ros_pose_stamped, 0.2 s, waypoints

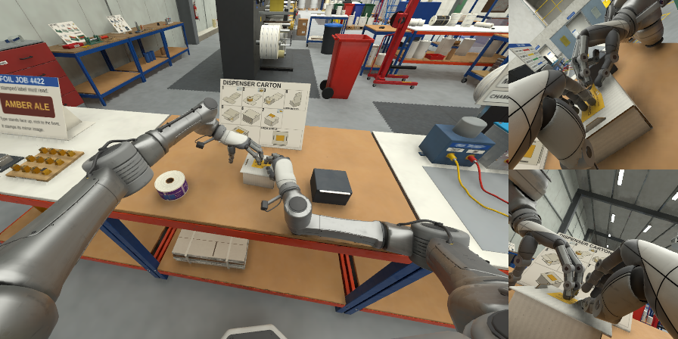R 649 -112 950, 79 21 -57, 60 -11 79, 6, tips 17 41 134, 27 63 136, 8 63 138, -11 47 61. L 709 -36 921, -8 -35 -94, 33 88 -35, 104, tips 6 31 123, 25 -101 135, 6 -101 134, -11 -102 132. Base. Camera 137 -8 1427, 72 -7 -69, -9 -100 0
right_pose: {position: {x: 0.6489, y: -0.1122, z: 0.9497}, orientation: {x: 0.630, y: 0.625, z: 0.399, w: 0.230}}
right_gripper: {position: 0.0058}
right_thumb: {thumb_x: 0.0170, thumb_y: 0.0408, thumb_z: 0.1337}
right_index: {index_x: 0.0270, index_y: 0.0629, index_z: 0.1360}
right_middle: {middle_x: 0.0081, middle_y: 0.0625, middle_z: 0.1380}
right_ring: {ring_x: -0.0107, ring_y: 0.0466, ring_z: 0.0607}
left_pose: {position: {x: 0.7087, y: -0.0363, z: 0.9214}, orientation: {x: -0.171, y: -0.969, z: 0.180, w: 0.008}}
left_gripper: {position: 0.1037}
left_thumb: {thumb_x: 0.0062, thumb_y: 0.0312, thumb_z: 0.1232}
left_index: {index_x: 0.0246, index_y: -0.1008, index_z: 0.1351}
left_middle: {middle_x: 0.0060, middle_y: -0.1009, middle_z: 0.1344}
left_ring: {ring_x: -0.0109, ring_y: -0.1023, ring_z: 0.1318}
base: {forward: 0.0000, left: 0.0000, turn_left: 0.000}

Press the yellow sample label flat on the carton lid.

right_pose: {position: {x: 0.6497, y: -0.1123, z: 0.9492}, orientation: {x: 0.630, y: 0.625, z: 0.399, w: 0.230}}
right_gripper: {position: 0.0074}
right_thumb: {thumb_x: 0.0180, thumb_y: 0.0409, thumb_z: 0.1337}
right_index: {index_x: 0.0260, index_y: 0.0649, index_z: 0.1360}
right_middle: {middle_x: 0.0071, middle_y: 0.0655, middle_z: 0.1380}
right_ring: {ring_x: -0.0107, ring_y: 0.0463, ring_z: 0.0612}
left_pose: {position: {x: 0.7091, y: -0.0360, z: 0.9165}, orientation: {x: -0.171, y: -0.970, z: 0.172, w: 0.008}}
left_thumb: {thumb_x: 0.0061, thumb_y: 0.0321, thumb_z: 0.1227}
left_index: {index_x: 0.0266, index_y: -0.0968, index_z: 0.1371}
left_middle: {middle_x: 0.0070, middle_y: -0.0949, middle_z: 0.1374}
left_ring: {ring_x: -0.0109, ring_y: -0.1025, ring_z: 0.1318}
base: {forward: 0.0001, left: 0.0000, turn_left: 0.000}
